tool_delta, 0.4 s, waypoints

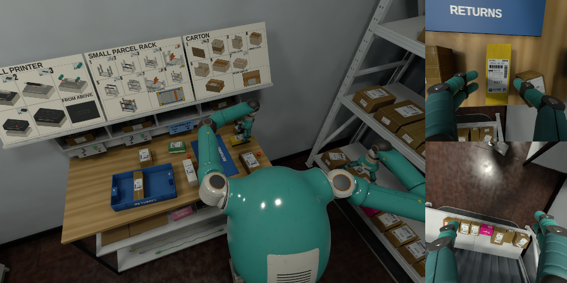R 717 1013 648, 0 100 0, -59 0 80, 126, tips 0 -75 146, 12 74 147, -12 74 147. L 145 1003 956, -19 98 3, -30 -8 95, 62, tips 0 40 145, 12 -39 147, -12 -39 147. Base. Camera 1084, -2 74 67, 100 3 0

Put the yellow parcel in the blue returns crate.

R500500500i500500500m500500500 L500505518510500501501t500500500i500499500m500499500
